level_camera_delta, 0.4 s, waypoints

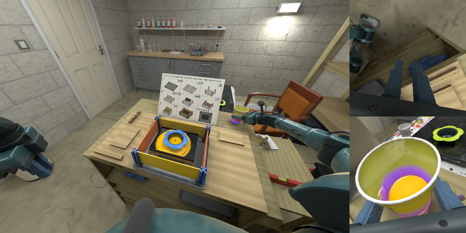R 414 465 612, -44 42 79, 88 0 48, 67. L -377 331 171, 0 100 0, -47 0 88, 16. Base. Head -13 38. Camera 531, 0 62 79, 100 0 0

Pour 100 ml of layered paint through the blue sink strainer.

R502516502500501500496 L500500500501500499500 B500500500
